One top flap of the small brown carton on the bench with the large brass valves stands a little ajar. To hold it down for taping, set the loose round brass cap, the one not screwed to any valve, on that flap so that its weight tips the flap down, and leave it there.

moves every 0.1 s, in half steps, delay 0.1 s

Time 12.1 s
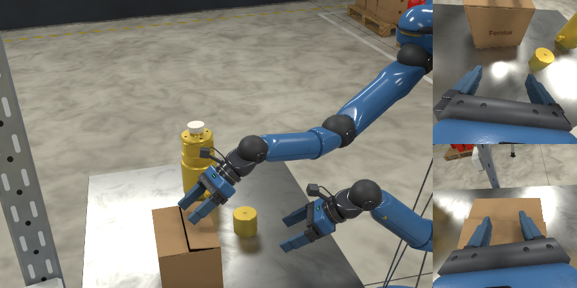C527 R474681516425557468461500592060e583669581 L533700513419557515518500598094e644713518

R578486558
R584494562500504500500
R586504562500504500500
R585516564500504500500
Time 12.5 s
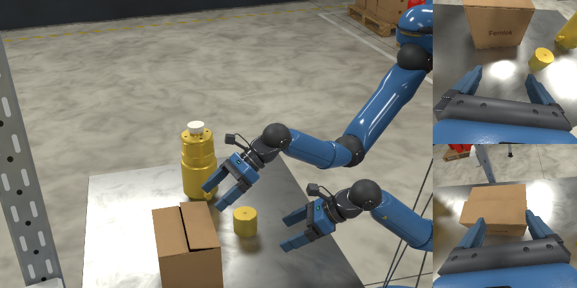C527 R489678528424557469463500593093e591683587 L533700513419557515518500598094e644713518

R583524565500504498500
R579534565500504498500
R577542564500506500500
R572552561
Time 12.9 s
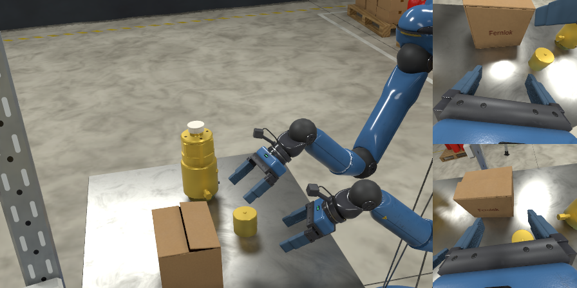C527 R508683542423557471465500594094e604699596 L533700513419557515518500598094e644713518

R566558557500504498500
R556554551500504498500
R542544539
R523526522500502500500
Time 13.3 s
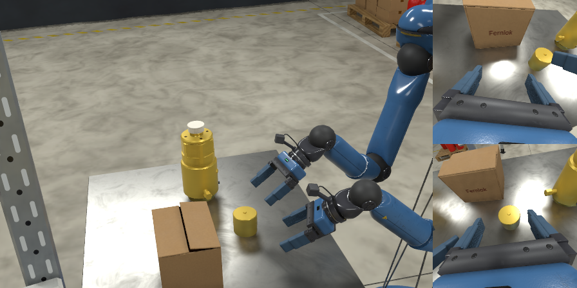C527 R522695554422557474468501595094e619709608 L533700513419557515518500598094e644713518

hold
hold
hold
hold
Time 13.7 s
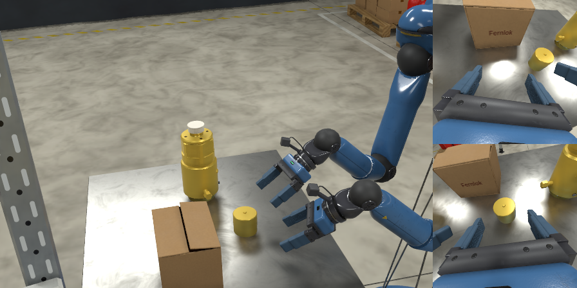C527 R525698557422557474469501595094e623711610 L533700513419557515518500598094e644713518

hold
R485516494
R466536488502500500500
R455548483
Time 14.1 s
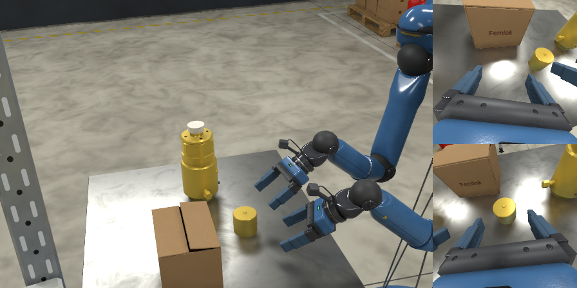C527 R521702556422557475469500595094e622711610 L533700513419557514518500598094e644713518

R449550481
R445548482
R447546483
R454536485
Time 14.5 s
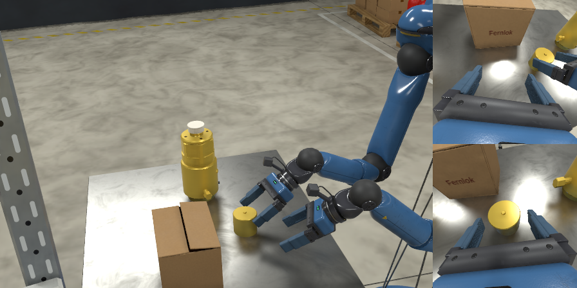C527 R509713551422557475469500595094e617709608 L533700513419557514518500598094e644713518

R464528489
R471520491
R479516493
R488508497
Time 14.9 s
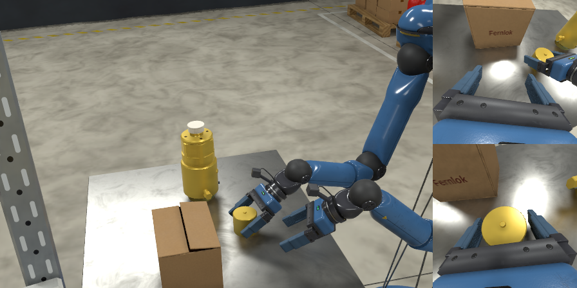C527 R502719549422557475469500595094e613707606 L533700513419557514518500598094e644713518

hold
hold
R502498500500500500466
hold
hold
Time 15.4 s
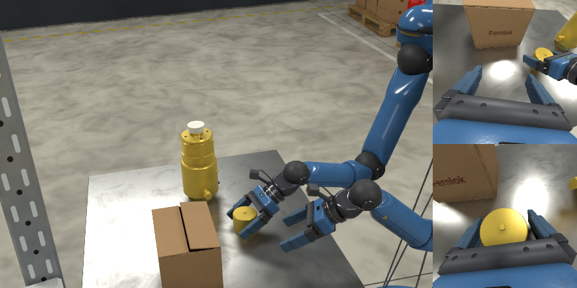C527 R502719549422557475469500595094e613706606 L533700513419557514518500598094e644713518

hold
hold
R500500500
hold
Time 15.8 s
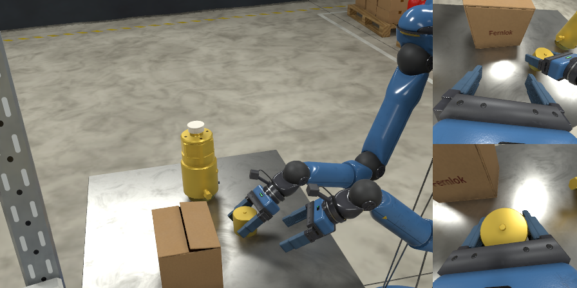C527 R502719549422557475469500595074e613706606 L533700513419557514518500598094e644713518

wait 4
R498500500
hold
hold
hold
R498474500
R498446500
R499412498
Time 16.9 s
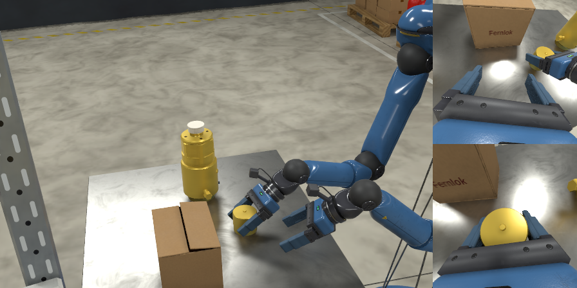C527 R502716549422557475469500595074e612706606 L533700513419557514518500598094e644713518

R502396499500498500500
R504404499
R502428500500498500500
R500460500
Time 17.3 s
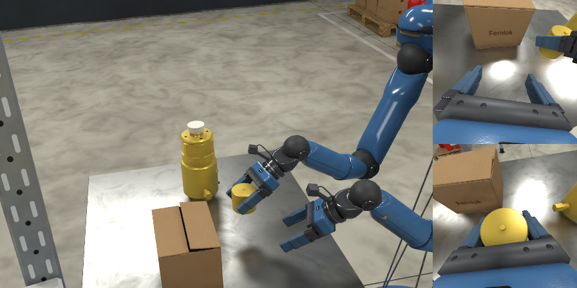C527 R502697549423558474468500595074e607703602 L533700513419557515518500598094e644713518

R500484500
hold
hold
hold
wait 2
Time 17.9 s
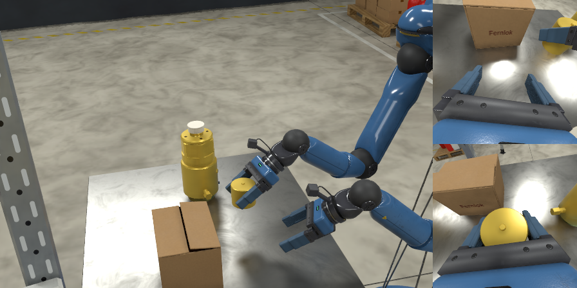C527 R502694549423558474468500595074e605701601 L533700513419557515518500598094e644713518

R504494501
hold
hold
hold
R491474485
